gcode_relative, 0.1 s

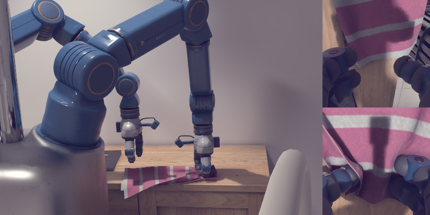R 407 -399 21, -1 0 -100, 98 21 -1, 34, tips 0 -29 114, 15 28 116, -15 28 115. L 376 -180 83, 2 0 -100, -100 -9 -2, 37, tips 0 31 116, 15 -29 118, -15 -29 118. Camera -969 -538 496, 96 19 -19, 18 -98 -5

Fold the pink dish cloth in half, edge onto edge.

T1 G91 G1 X-0.6 Y-0.3 Z0.4 A-0.2 B0.7 C0.0 S33.9
T1 M100 (thumb) 0.0 -1.6 0.9
T1 M100 (index) 0.0 1.9 1.0
T1 M100 (middle) 0.1 1.7 1.0
T2 G91 G1 X0.0 Y0.0 Z0.0 A0.0 B0.0 C0.0 S38.2
